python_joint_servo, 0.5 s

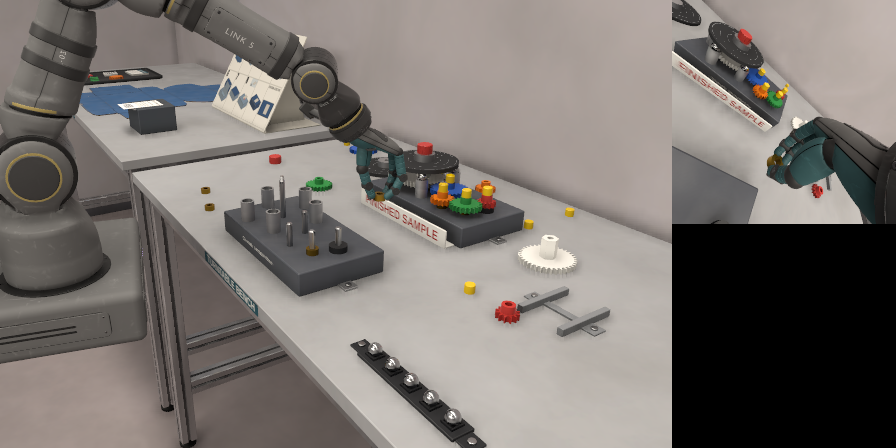R joints -6 15 -14 107 19 22 -22, 547 -30 128, 0 -1 -100, 100 0 0, 12, tips 13 27 104, 18 53 105, 3 50 105. Torso joints 505. Base. Camera 205 -860 457, 28 87 -40, 95 -31 0
arm.servo_j([-0.106, 0.270, -0.243, 1.862, 0.335, 0.388, -0.380])
arm.gripper.move(0.012)
arm.move_thumb(0.013, 0.027, 0.104)
arm.move_index(0.018, 0.053, 0.105)
arm.move_middle(0.003, 0.050, 0.105)
torso.move(0.505)
base.move(0.000, 0.000, 0.000)

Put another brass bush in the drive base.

arm.servo_j([-0.201, -0.099, -0.256, 2.314, 0.035, 0.282, -0.097])
arm.gripper.move(0.000)
arm.move_thumb(0.014, 0.041, 0.100)
arm.move_index(0.018, 0.045, 0.102)
arm.move_middle(0.004, 0.045, 0.103)
